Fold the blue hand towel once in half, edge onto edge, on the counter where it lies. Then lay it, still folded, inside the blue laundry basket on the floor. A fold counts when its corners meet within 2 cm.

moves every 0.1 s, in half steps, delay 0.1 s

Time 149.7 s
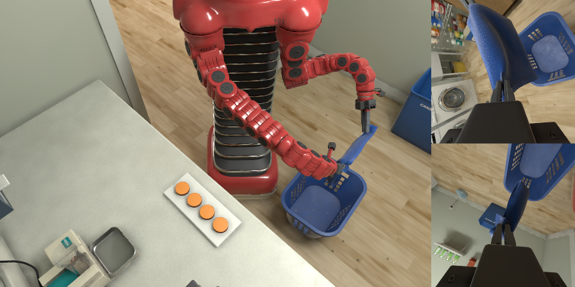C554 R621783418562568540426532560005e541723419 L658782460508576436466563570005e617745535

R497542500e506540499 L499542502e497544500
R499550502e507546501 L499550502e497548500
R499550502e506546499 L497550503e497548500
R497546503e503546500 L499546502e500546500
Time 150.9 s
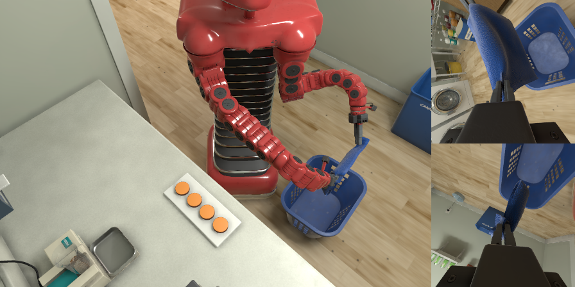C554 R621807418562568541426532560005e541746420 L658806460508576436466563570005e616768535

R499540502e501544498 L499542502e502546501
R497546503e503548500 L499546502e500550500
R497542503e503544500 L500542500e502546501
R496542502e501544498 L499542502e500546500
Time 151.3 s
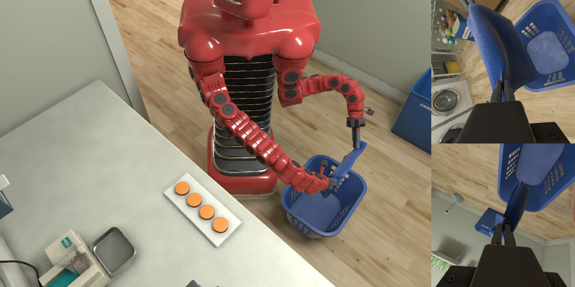C554 R622815418562568541426532560005e541754420 L658814460508576436466563570005e616776535

R497542500e503544500 L499542502e500544500
R497540500e503542500 L499540502e502542501
R499538502e503542500 L499540502e502542501
R497542503e503542500 L500542500e502546501
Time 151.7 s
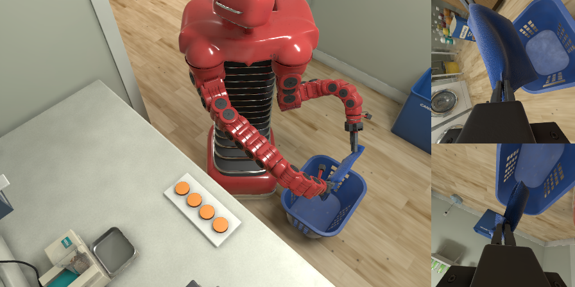C554 R621823418562568540426532560005e541762420 L658822460508576436466563570005e616784535

R497542503e501544498 L500542500e502546501
R496546502e501546498 L499546502e500550500
R499542502e503544500 L499542502e502546501
R499542502e503546500 L499544502e500548500
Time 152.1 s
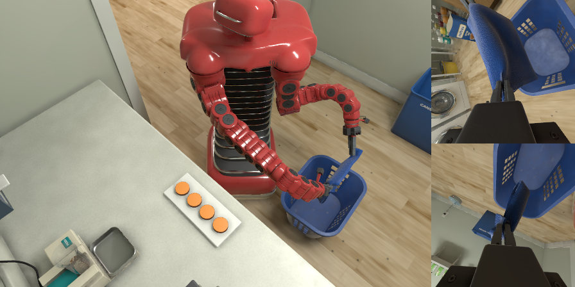C554 R621831418562568541426532560005e541770420 L658830460508576436466563570005e616792535

R499544502e503546500 L500544503e500546500
R496542502e501544498 L499542502e500546500
R496540502e501542498 L499540502e500544500
R499536502e501540498 L499538502e502540501
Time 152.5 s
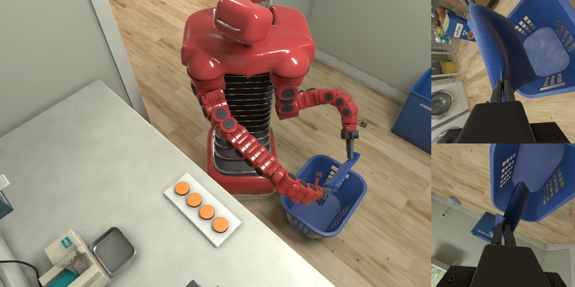C554 R621839418562568541426532560005e541778420 L658838460508576436466563570005e616800535

R499532502e500538497 L499532502e505538504
R499522502e500530497 L500522500e506530502
Re498514496
hold
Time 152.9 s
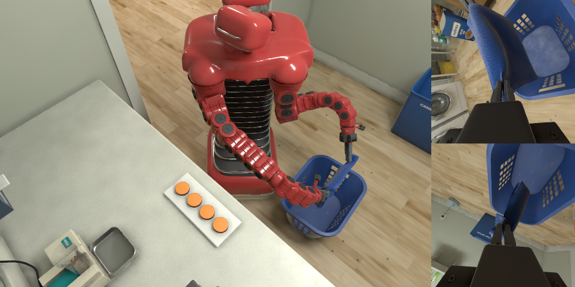C554 R621844418562568540426532560005e541784419 L658843460509576436466563570005e616806535

hold
hold
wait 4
L499500502
R497502500e502510501 L499504502
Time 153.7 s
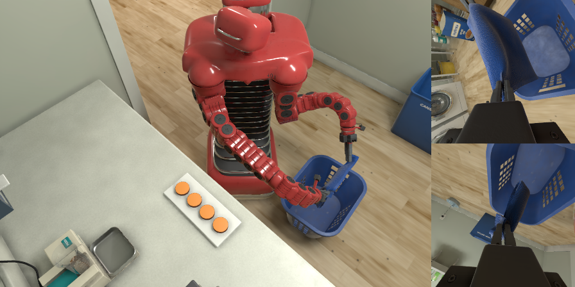C554 R621844418562568540426532560005e541785419 L658843460508576436466563570005e617807535

R497512500e503518503 L499512502e500514500
R497526503e504528501 L499524502e500526500
R497538503e503536500 L499536502e500538500
R499548502e504544501 L499548502e497548500
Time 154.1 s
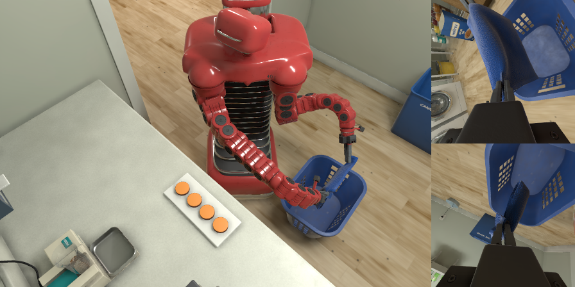C554 R621848418562568540426532560005e541787419 L658846460508576436466563570005e616809535

R499552502e506548499 L499552502e497552500
R499550502e504548501 L500550500e498550499
R497544500e503544500 L502544501e500546500
R497540500e503542500 L502540501e500542500
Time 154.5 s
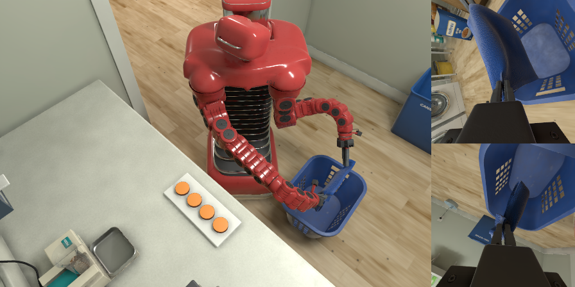C554 R621857418562568541426532560005e541796420 L658856460508576436466563570005e616818535

R499536502e503538500 L499536502e502540501
R499536502e501540498 L499538502e502540501
R499540502e503544500 L499542502e502544501
R499540502e501544498 L500542500e502546501
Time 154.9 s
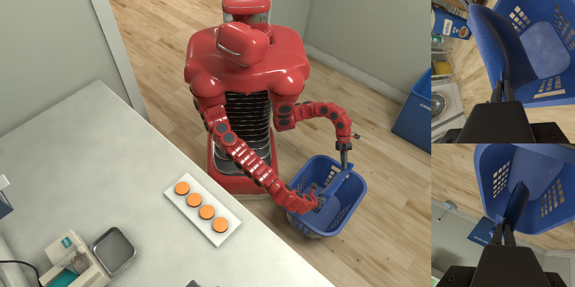C554 R621864418562568540426532560005e541803420 L658863461508576436466563570005e616825535

R499546502e501548498 L500544500e500550500
R497548503e501548498 L500548500e500552500
R497548500e501550498 L499548502e500552500
R497546500e501548498 L499546502e500550500
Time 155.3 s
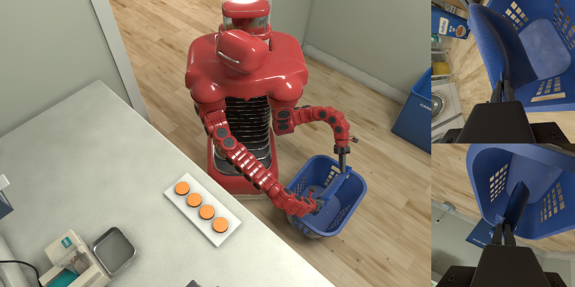C554 R621872418562568541426532560005e541811420 L658871460508576436466563570005e616833535

R497544500e503546500 L499542502e502546501
R499542502e503544500 L500542500e500544500
R499540502e503544500 L500542500e500544500
R499540502e503542500 L500542500e502544501
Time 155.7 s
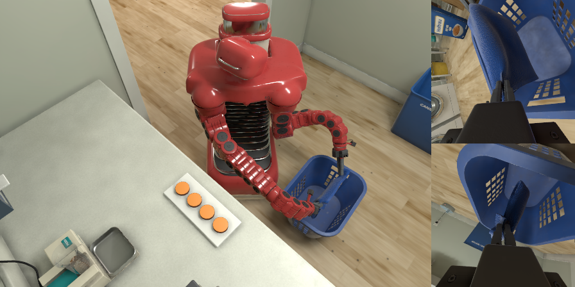C554 R621881418562568540426532560005e541819420 L658879460508576436466563570005e616841535

R499542502e501544498 L499542502e502546501
R499546502e501548498 L500546503e502548501
R499546502e501550498 L500546503e500550500
R497546500e501548498 L500546500e500550500
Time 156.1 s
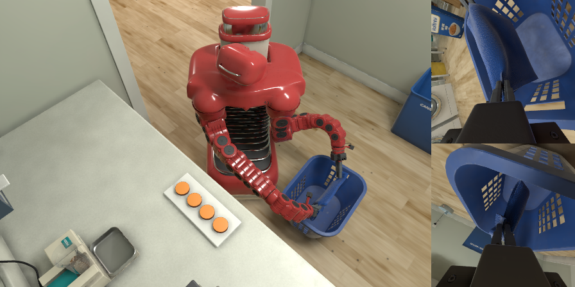C554 R621889418562568540426532560005e541827420 L658887461508576436466563570005e616849535

R497542500e501546498 L500542500e500548500
R497542500e501544498 L500542500e500546500
R499538502e501542498 L500538500e502542501
R499530502e498538499 L499530502e503538503
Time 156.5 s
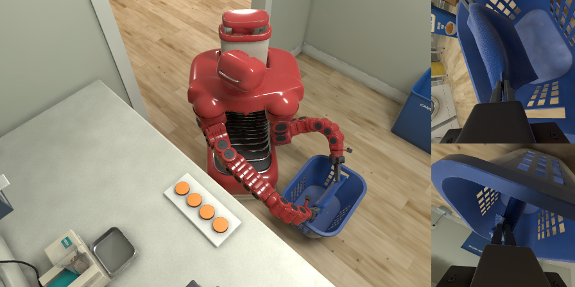C554 R621897418562568540426532560005e541836420 L658895460509576436466563570005e616858535

R499518502e498526499 L499518502e503526503
Re500512497 Le503514503
hold
hold
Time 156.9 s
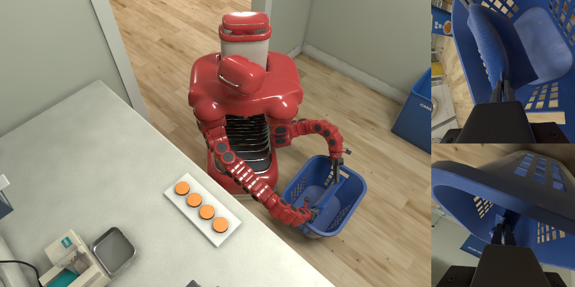C554 R621900418562568540426532560005e541841419 L658899461509576436466563570005e617863535

hold
hold
R494500508494498511500 L495502506507506503500
R486502514488498518500e508466509 L488506511516512505500
R478508524480496528500e515436520 L479512519527518511500
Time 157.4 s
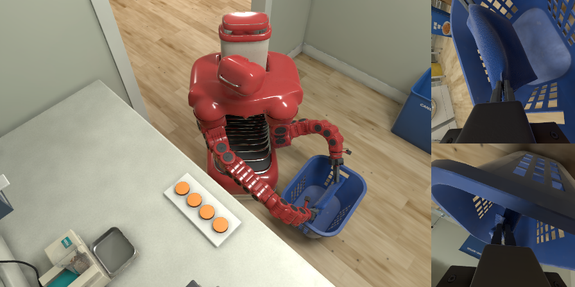C554 R621900419559570540425530559005e541840419 L657899461507577437466561572005e617863535

R470514527476496532500e524420525 L473518524533520514500
R464522532474496538500 L468524530537522515500e544466471
R457528534473496540500 L464528535537524515500e534470474
R449536541479494542500 L456536542535526508500
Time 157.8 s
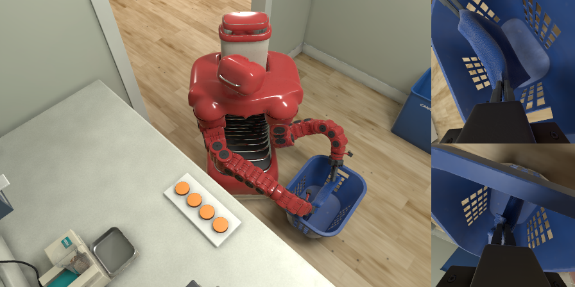C554 R616904424544584530419523554005e544828423 L653903465494588452472545585005e623858532

R445538546482492542500e548464552 L452542546531526500500
R447542550487492541500e543492548 L448550548529526495500
R448548551490492538500e536514545 L449554547526524493500
R455552546491490536500e543524542 L455556543525526492500e470514496
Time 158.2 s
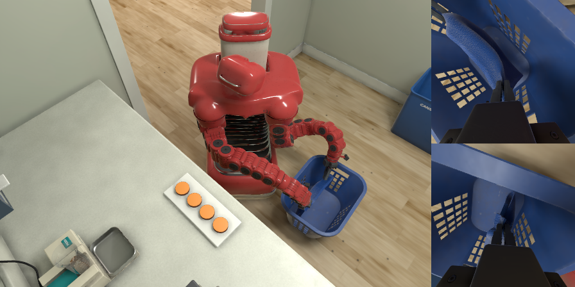C554 R607911431522595522413509549005e552820432 L644911473488595471485528595005e623856530

R463556537488492534500 L464558535525524492500e473520489
R485556516482496519500 L486558517520512491500e480532476
R509554495475500503500 L509554495516498490500e493534464
R531544474469502488500 L531544474510488488500e504532457
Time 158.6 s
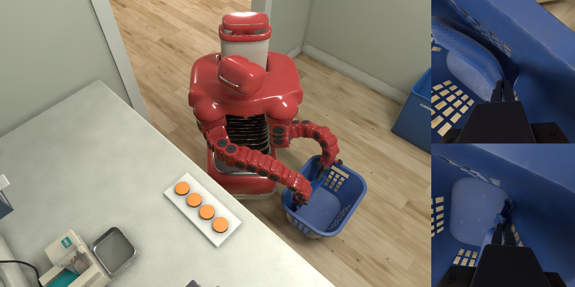C554 R602921436506599516411498545005e559824439 L639922478490598485497515599005e618860528

R543538463468502482500 L543538460507484488500e515524450
R549534455470502480500 L549534455504482488500e520518450
R553530453470502480500 L552532455504482488500
R555532454471502479500 L552532455504482488500
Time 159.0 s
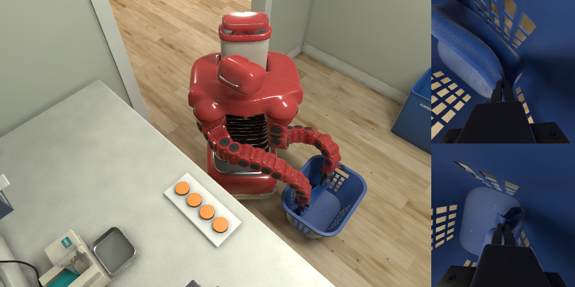C554 R609929430514599499412513545005e563827444 L647929471497599488488511599005e620864520

R553532453469502478500 L552532455504482488500e517526441
R551536456471502479500 L550536458504482488500e513526443
R546538462472502480500 L546536460503482487500
R543536463472504480500 L540536463503484487500
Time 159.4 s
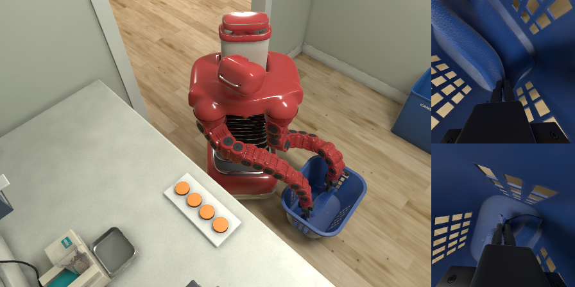C554 R618935422524596483414529543005e567835447 L655935463503600491479509597004e624868510

R539534465474504481500 L539534465502484488500
R537530471477502481500 L536530468502486488500
R531526471480502484500 L531526474502488491500
R519518480 L521514481501492493500
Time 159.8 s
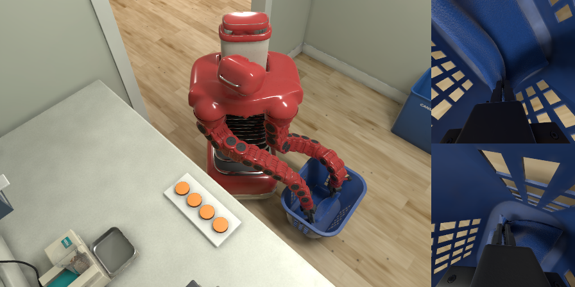C554 R624941417532590469419543539005e568845451 L662942458509599493471509595004e625872502

R512508489492500494500
L504498498
hold
R500498500498500499500
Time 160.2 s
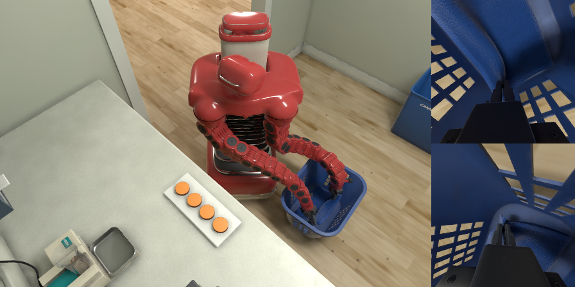C554 R626943415535587466420547537005e567851453 L664944456512599494469510595004e625873499

hold
hold
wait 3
R501496498
R503496497 L501496498
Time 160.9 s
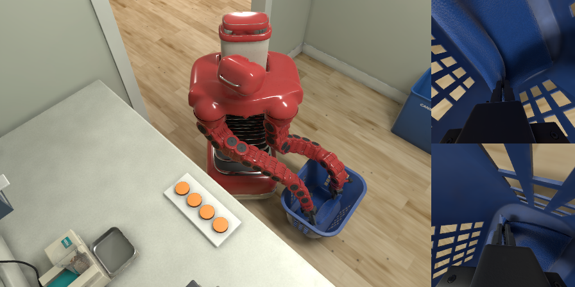C554 R626943415535587465420547537005e567851453 L664944456512599494469510595004e625873499

hold
hold
R500498500498500499500
L500498500
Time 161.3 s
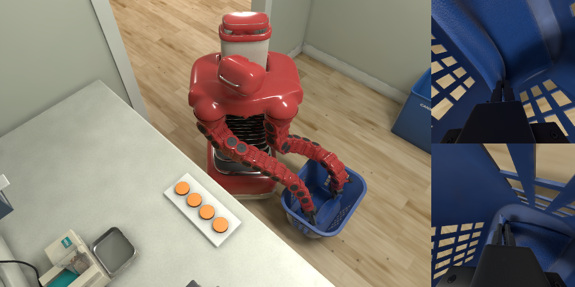C554 R627943415535587465420547537005e567852453 L664943456512599494469510595004e626873499

hold
R500500500 L500502500
R500510500e500516500 L500512500e501516498
R500524500e500528500 L500524500e501528498
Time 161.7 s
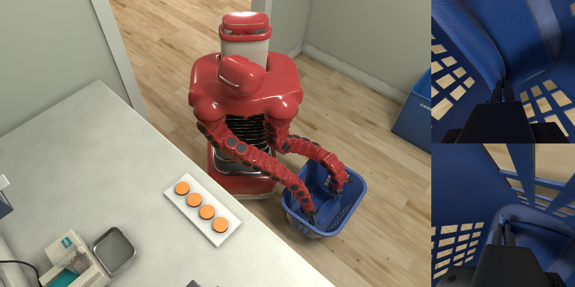C554 R627943415535587465420548537005e567852453 L664944456512599494469510595004e626873499

R500528500e501532498 L500528500e503534500
R500520500e501524498 L500518500
Re500512500
R500500500
